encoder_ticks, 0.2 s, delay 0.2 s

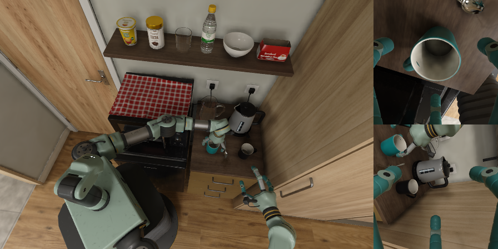R joints 88 72 -83 99 153 -47 7, 558 -270 368, 48 81 -35, 77 -19 60, 101, tips 0 -58 147, 50 29 146, -51 29 146. L joints 80 -3 -83 39 -140 104 -78, 649 22 116, 7 7 -99, 5 -100 -7, 121, tips 0 68 146, 59 -35 146, -59 -34 147. Torso joints 488. Camera 174 -247 1173, 34 39 -86, 79 -62 3
3047,2872,1102,3178,3790,1510,2123,101,0,-58,147,50,29,146,-51,29,146,2962,2017,1100,2492,451,3235,1157,121,0,68,146,59,-35,146,-59,-34,147,488

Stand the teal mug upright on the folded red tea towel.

3047,2872,1102,3179,3790,1511,2123,101,0,-58,147,50,29,146,-51,29,146,2907,1973,1105,2383,456,3145,1143,121,0,68,147,59,-34,146,-59,-35,147,488
